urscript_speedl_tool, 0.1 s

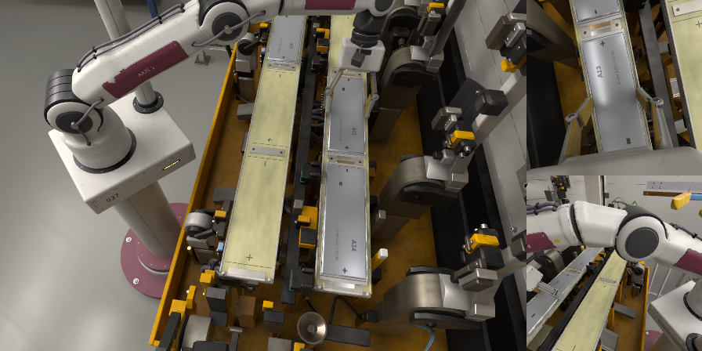R 236 690 635, -4 95 -32, -99 0 14, 92. Camera 1014, 1 85 52, 100 -1 0

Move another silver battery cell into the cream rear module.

speedl(in_tool([0.000, 0.000, 0.000, 0.00, 0.00, 0.00]), a=5)
rq_move(64)
